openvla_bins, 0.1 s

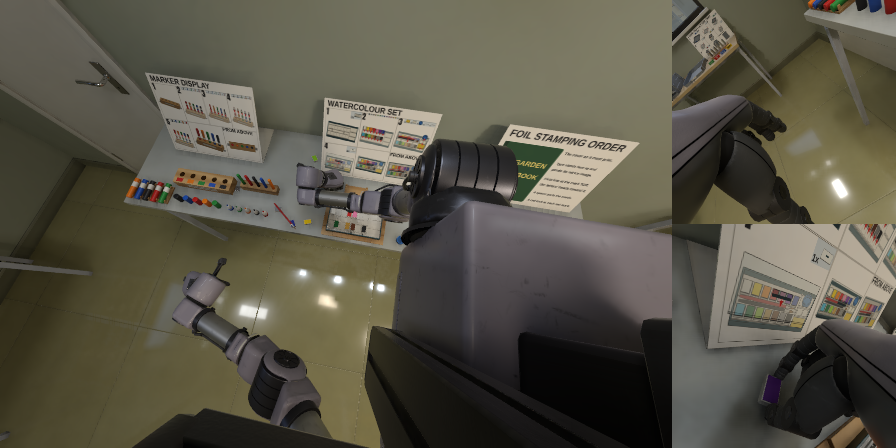R -19 -166 974, 0 32 95, 83 -52 18, 14, tips 15 26 124, 22 67 125, 5 44 74, -11 40 65, -27 37 59. L -449 204 804, 0 31 95, 98 18 -6, 96, tips 15 12 123, 26 -105 124, 5 -106 125, -16 -106 122, -40 -102 103. Base. Camera 888, 0 -31 -95

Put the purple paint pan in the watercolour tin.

129 127 123 130 126 126 0 128 129 128 128 127 128 128 128 128 128 128 128 128 128 128 128 128 128 128 128 128 255 128 128 128 128 128 128 128 128 128 128 128 128 128 128 128 128 128 128
